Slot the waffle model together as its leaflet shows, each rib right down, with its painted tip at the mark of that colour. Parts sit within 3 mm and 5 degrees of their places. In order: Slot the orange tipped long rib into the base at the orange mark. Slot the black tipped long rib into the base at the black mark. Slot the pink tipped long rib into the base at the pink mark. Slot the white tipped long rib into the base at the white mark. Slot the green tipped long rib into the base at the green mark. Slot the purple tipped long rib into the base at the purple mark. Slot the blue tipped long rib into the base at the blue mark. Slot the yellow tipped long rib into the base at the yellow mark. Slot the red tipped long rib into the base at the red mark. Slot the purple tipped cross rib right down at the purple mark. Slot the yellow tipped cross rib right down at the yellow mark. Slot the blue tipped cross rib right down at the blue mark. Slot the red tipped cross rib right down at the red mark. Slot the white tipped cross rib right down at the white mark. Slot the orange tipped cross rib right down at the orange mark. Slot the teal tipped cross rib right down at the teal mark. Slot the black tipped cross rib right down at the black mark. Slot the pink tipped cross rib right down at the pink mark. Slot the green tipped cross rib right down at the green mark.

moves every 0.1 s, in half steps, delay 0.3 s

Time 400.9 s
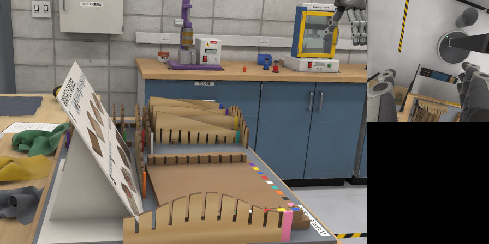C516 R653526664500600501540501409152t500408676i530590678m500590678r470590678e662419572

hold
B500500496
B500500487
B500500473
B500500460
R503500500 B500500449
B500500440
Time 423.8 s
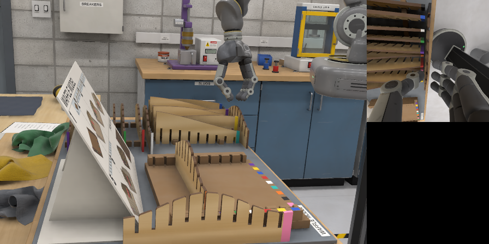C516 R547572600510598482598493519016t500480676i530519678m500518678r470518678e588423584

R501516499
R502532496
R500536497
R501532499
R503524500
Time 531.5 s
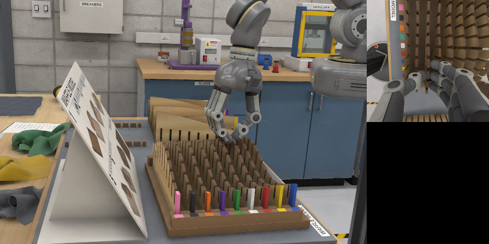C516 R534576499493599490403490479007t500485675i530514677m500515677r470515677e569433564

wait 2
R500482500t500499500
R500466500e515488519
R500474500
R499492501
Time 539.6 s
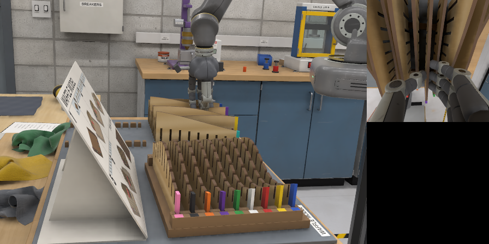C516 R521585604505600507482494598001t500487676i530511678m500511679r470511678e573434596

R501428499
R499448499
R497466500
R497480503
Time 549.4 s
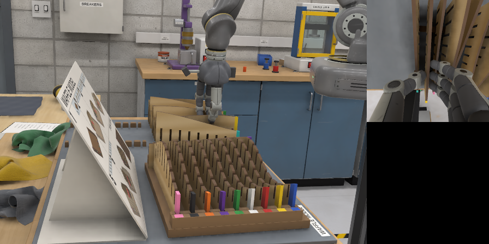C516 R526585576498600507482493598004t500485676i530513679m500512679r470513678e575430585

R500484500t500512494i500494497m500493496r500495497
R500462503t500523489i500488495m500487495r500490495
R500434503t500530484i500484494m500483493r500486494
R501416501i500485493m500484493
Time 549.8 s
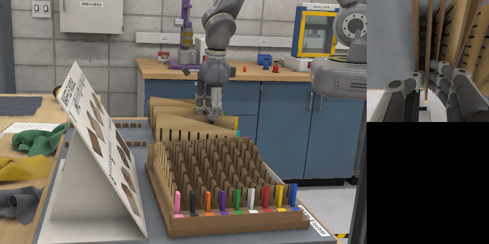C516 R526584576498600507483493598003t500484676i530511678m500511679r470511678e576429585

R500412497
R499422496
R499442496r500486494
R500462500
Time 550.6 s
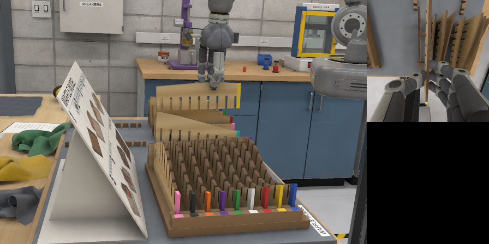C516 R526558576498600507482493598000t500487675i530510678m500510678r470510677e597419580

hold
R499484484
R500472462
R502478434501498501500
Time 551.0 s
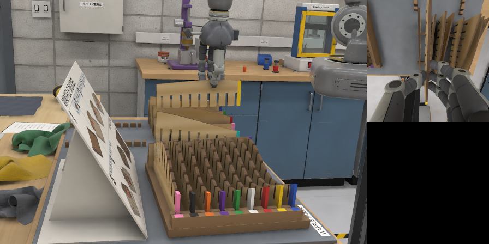C516 R526557576498600507482493598000t500487675i530510678m500510678r470510677e598419580

R503492411
R503498402501498501500
R504500401
R506500400e478506488
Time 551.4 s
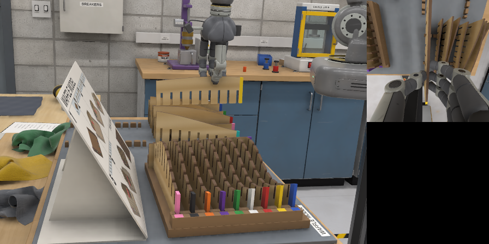C516 R526553566498600507482493598000t500487675i530510678m500510678r470510677e600418577

R503500400500500503500e472508487
R503500402500498503500
R506500403
R503500402
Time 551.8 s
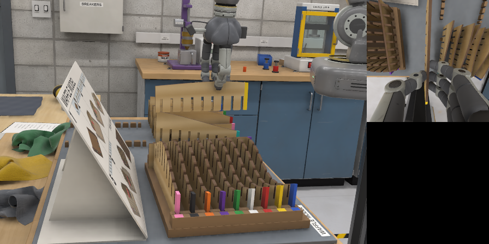C516 R527552543497600508481491598000t500487675i530510678m500510678r470510677e596419573

R504502404500498503500
R504502404
R504502407
R500510426
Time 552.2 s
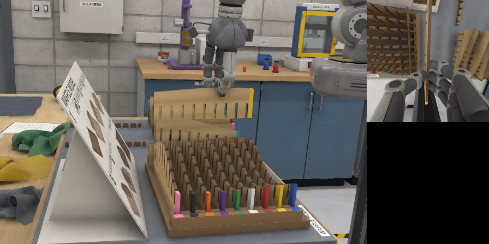C516 R528553522496600509480491598000t500487675i530510678m500510678r470510677e589421568

R501518450
R500520476
R500516492
hold
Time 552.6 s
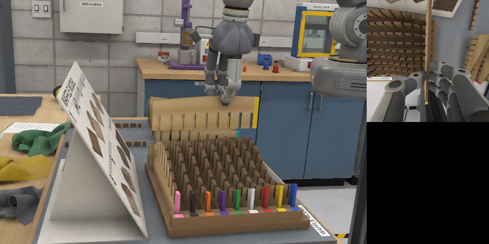C516 R528555503495599509480490597000t500487675i530510678m500510678r470510677e580426559

hold
hold
hold
hold
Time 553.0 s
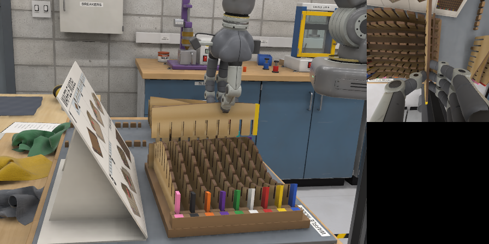C516 R528557501495599509480491598000t500487675i530510678m500510678r470510677e578427558

R500506500501498501500
R500514500500498503500e489506499
R500530500e482512498
R500544503e475518490
R499546501e475520488
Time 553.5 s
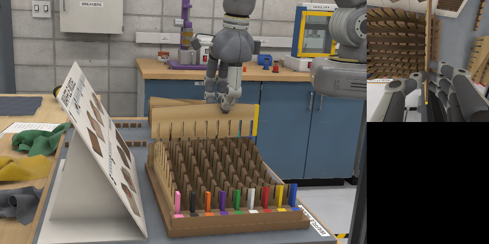C516 R528558501494599509479490597000t500487675i530510678m500510678r470510677e578427558

R500538497e478516488
R500526500e485512492
R501518501
R501516501
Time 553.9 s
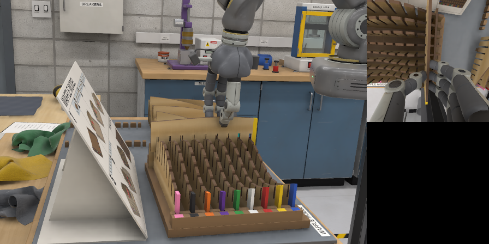C516 R528567501494599509479490597000t500487675i530510678m500510678r470510677e573431556

R501518499
R500518500
R500514500501500501500
R500508500
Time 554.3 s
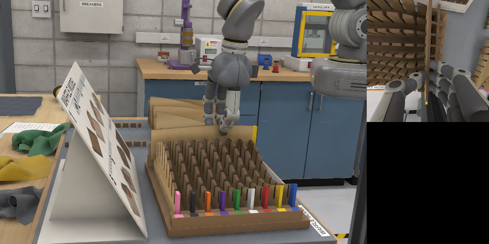C516 R528572501494599508479491597000t500487675i530510678m500510678r470510677e570433555

hold
hold
hold
Rt500515493i500493497m500492496r500493497
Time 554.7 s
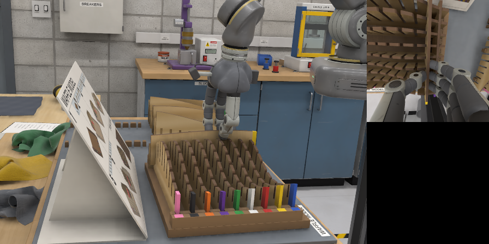C516 R528575501493599509479490597000t500487675i530510678m500510678r470510677e569434553

Rt500499500i500499500m500499500r500499500
Rt500498500i500501500m500501500r500501500
Rt500497500i500503500m500503500r500503500
Rt500497500i500504500m500504500r500504500
hold
Rt500499500i500503500m500504500
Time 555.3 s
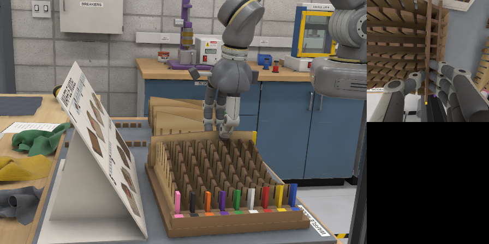C516 R528575501493599509479490597004t500484676i530511678m500511679r470511678e569434553

hold
Rr500501500
Ri500501500r500501500
hold
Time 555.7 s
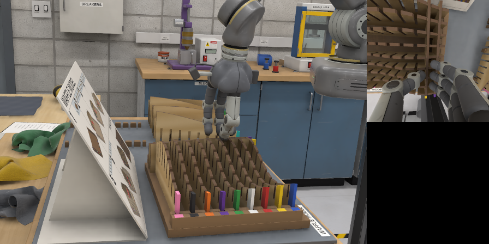C516 R528575501493599509479490597010t500482676i530515678m500515678r470515678e569434553

Rt500499500
hold
R500488506
R501468513
R501464540
R499480576
R496496599499502501500
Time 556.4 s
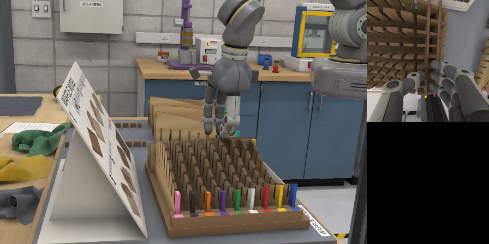C516 R528574502493599509479490597012t500482676i530516678m500517678r470516678e570434554

R494502606e529478552
R495500605499500501500e527482551
R495498602499500501500e531482542
R495498602e529484538
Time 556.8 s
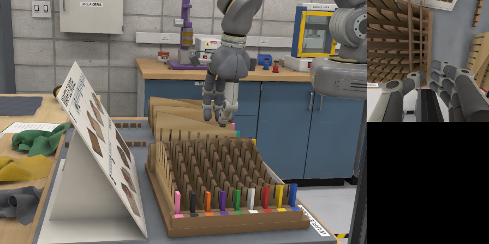C516 R528569519492599508480490597012t500481676i530516678m500517678r470516678e578427565

R497500603500502503500e528488537
R497500603
R498500602
R498498602500500503500
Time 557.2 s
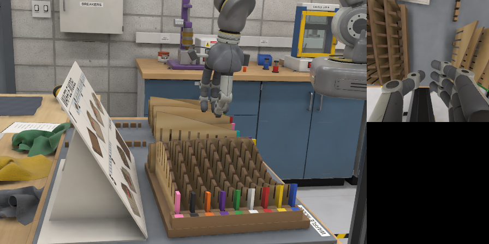C516 R526569542491599507480491598012t500481676i530516678m500517678r470516678e585423574

R498498605
R498498605499502501500
R500502603
R500506603501502501500
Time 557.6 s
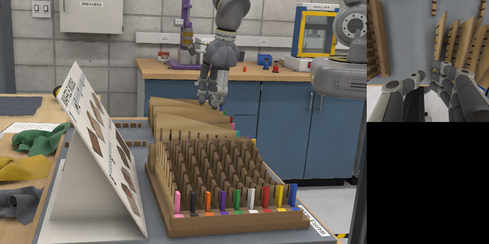C516 R526569561489599506481492598012t500481676i530516678m500517678r470516678e589422580

R498510605500502503500e506508546
R497510603e505510553
R498508605500500503500e505512550
R500510600e506512548
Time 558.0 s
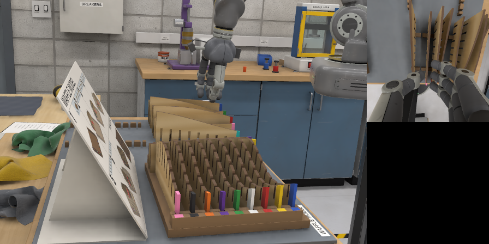C516 R526569585488599505482493598012t500481676i530516678m500517678r470516678e593421588

R500510598500502503500e505516550
R497512589e504516548
R495512572
R496510549501500501500
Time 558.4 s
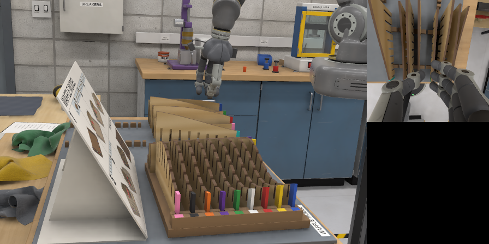C516 R525572607487599504482493598012t500481676i530516678m500517678r470516678e594424600

R497508530
R499506514
R500504506
hold
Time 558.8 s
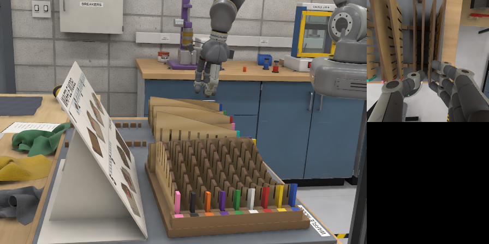C516 R524574623486599504483494598012t500481676i530516678m500517678r470516678e594428609

hold
hold
hold
R500516500
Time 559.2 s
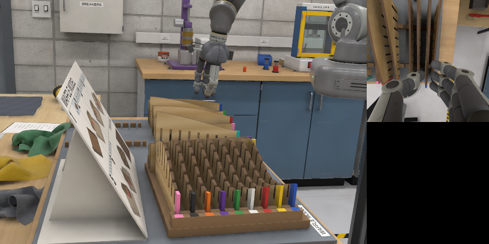C516 R524575626485599504483493598012t500481676i530516678m500517678r470516678e594429610

R501532501499502501500
R501538501
R503532503
R501522501
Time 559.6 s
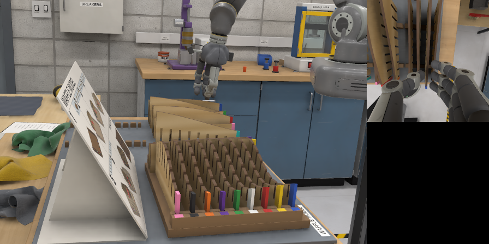C516 R524578626485599504483493598012t500481676i530516678m500517678r470516678e593429610

R500516500
hold
R500502500
hold
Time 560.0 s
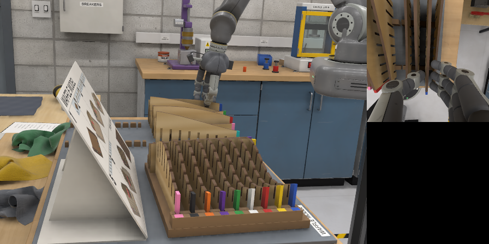C516 R525584626485599504484494598012t500481676i530516678m500517678r470516678e588432613

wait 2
Rt500505500i500495500m500494500r500495500
hold
Rt500505500i500495500m500494500
Rt500506500i500495500m500494500r500495500
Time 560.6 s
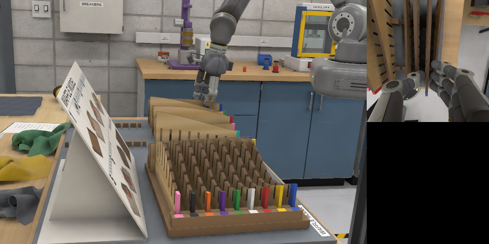C516 R524585626485599504484494598012t500481676i530516678m500517678r470516678e587433613

Rt500500499i500495500m500498500r500499500
Rt500511495i500495498m500494497r500495498
Rt500521489i500490495m500489494r500490495
Rt500530483i500487493m500485492r500485493
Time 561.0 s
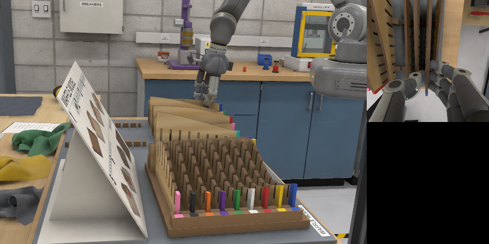C516 R524584626485599504484494598003t500485677i530511679m500511679r470511679e588433613

R500494500t500528484
R499482499t500528485i500486494
R497460500
R499432501
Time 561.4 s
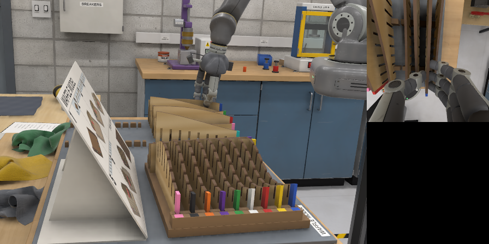C516 R524584626485599504484494598000t500487675i530510678m500510678r470510677e588433613

R500414500
R500410500e558466469
R500424500e548474472
R499442501e532482476
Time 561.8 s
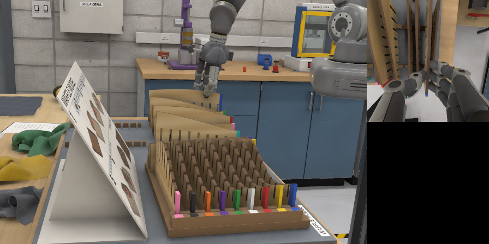C516 R524571626485599504484493598000t500487675i530510678m500510678r470510677e597427608

R497462500e518490484
R499478501
R501490501
hold
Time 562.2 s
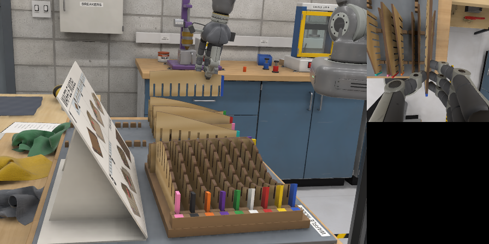C516 R524557626485599504484493598000t500487675i530510678m500510678r470510677e604422602

R500498500
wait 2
R500488479
R503476453
R509478421t500527486i500485493
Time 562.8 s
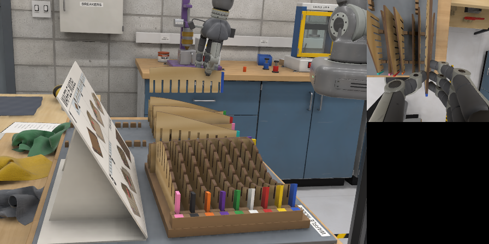C516 R524556626485599504484494598000t500487675i530510678m500510678r470510677e605422602

R513488401501498501500
R513492393
R512492392
R511492390
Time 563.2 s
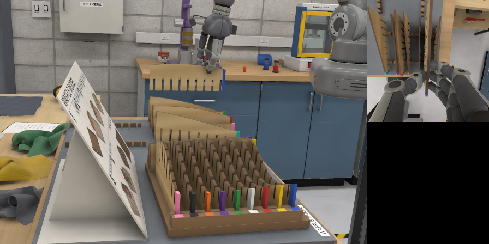C516 R525552616485599504484494598000t500487675i530510678m500510678r470510677e607419594

R510494393500498500500
R512496394
R515496394
R512496394
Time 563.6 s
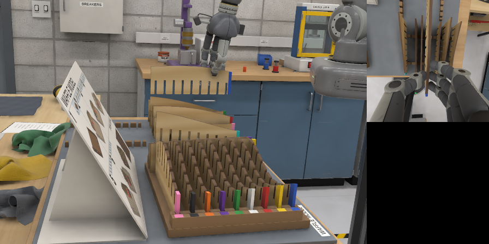C516 R528551592484599505483492598000t500487675i530510678m500510678r470510677e611416580

R509498394499498501500
R506502394
R508502393
R509502391500498500500e470504514
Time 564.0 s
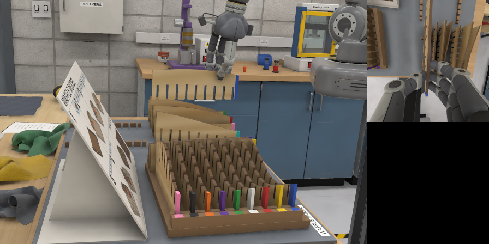C516 R531550566484599506482492598000t500487675i530510678m500510678r470510677e615415570

R510500393
R510500396
R513502393499498501500
R513502393
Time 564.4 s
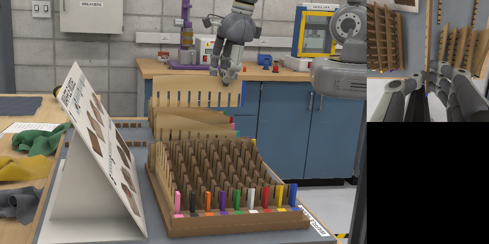C516 R533550545484598506481491598000t500487675i530510678m500510678r470510677e611415571

R510500393
R510502393
R510504399500498500500e435526473
R508512420e442526472
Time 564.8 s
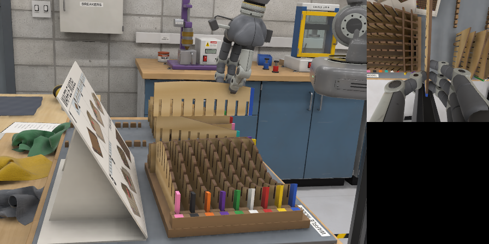C516 R536550518483598506480491598000t500487675i530510678m500510678r470510678e596419571

R503520443e454522474
R500520470e471514483
R500516492e486508494
R500508500
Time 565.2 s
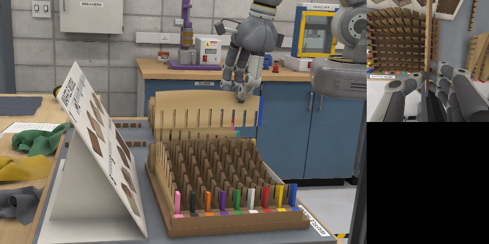C516 R538552500483598507480490597000t500487675i530510678m500510678r470510677e585423566

hold
R500500500499500501500t500526486i500484492m500485494
hold
hold
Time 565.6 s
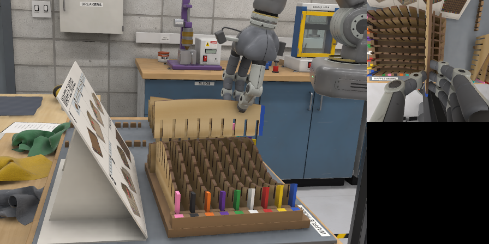C516 R538555496483598506480490597000t500487675i530510678m500510678r470510678e580426563

hold
R497504500
R496512498
R499530499
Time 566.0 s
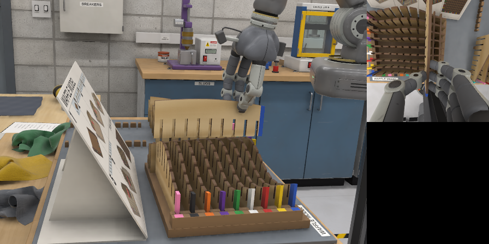C516 R538555496483598506480491597000t500487675i530510678m500510678r470510678e580426563

R500546500
R500550500501500501500
R500542500
R500530500500500500500
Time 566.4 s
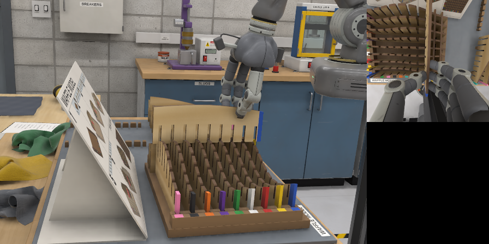C516 R537560496483598506480491597000t500487675i530510678m500510678r470510678e578427562

R500520500
R500518500
R499522499
R497530500e478518493
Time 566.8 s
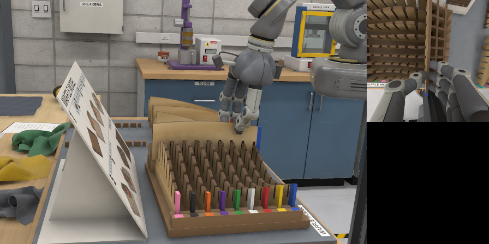C516 R537569496483598507480490597000t500487675i530510677m500510678r470510678e571432558

R497528500t500524487i500488495
R500514500
hold
hold
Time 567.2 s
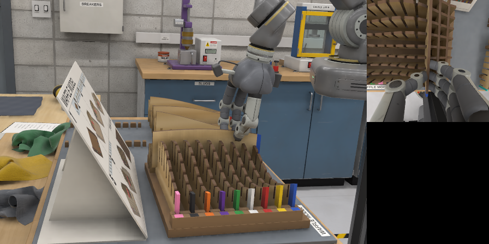C516 R537574496483598507480490597000t500489674i530509677m500509678r470509677e569434557

Ri500486493m500485493
hold
hold
Rt500513494i500492497m500492497r500492497
